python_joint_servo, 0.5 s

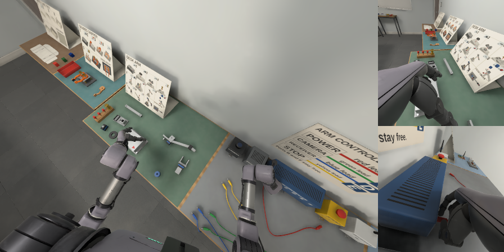R joints -3 6 89 -31 -93 127, 369 -426 842, 25 -10 -96, -51 -86 -5, 0, tips 9 37 106, 22 57 110, 5 45 63, -12 43 56, -28 41 50. L joints -28 19 132 -13 -70 103, 368 370 993, 54 -29 -79, -28 -95 15, 96, tips 15 12 123, 26 -105 124, 5 -106 125, -16 -106 122, -40 -102 103. Torso joints 565. Base. Head 17 66. Camera 217 18 1655, 39 12 -91, 29 -96 0
right.servo_j([-0.052, 0.096, 1.557, -0.544, -1.623, 2.211])
right.gripper.move(0.000)
right.move_thumb(0.009, 0.037, 0.106)
right.move_index(0.022, 0.057, 0.110)
right.move_middle(0.005, 0.045, 0.063)
right.move_ring(-0.012, 0.043, 0.056)
right.move_little(-0.028, 0.041, 0.050)
left.servo_j([-0.491, 0.330, 2.310, -0.225, -1.219, 1.805])
left.gripper.move(0.096)
left.move_thumb(0.015, 0.012, 0.123)
left.move_index(0.026, -0.105, 0.124)
left.move_middle(0.005, -0.106, 0.125)
left.move_ring(-0.016, -0.106, 0.122)
left.move_little(-0.040, -0.102, 0.103)
torso.move(0.565)
base.move(0.000, 0.000, 0.000)
head.move(0.298, 1.146)

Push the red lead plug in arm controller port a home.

right.servo_j([-0.292, 0.043, 1.851, -0.632, -1.517, 2.504])
right.gripper.move(0.012)
right.move_thumb(0.014, 0.028, 0.108)
right.move_index(0.023, 0.065, 0.110)
right.move_middle(0.005, 0.044, 0.072)
right.move_ring(-0.012, 0.040, 0.065)
right.move_little(-0.028, 0.039, 0.056)
left.servo_j([-0.487, 0.327, 2.309, -0.225, -1.220, 1.802])
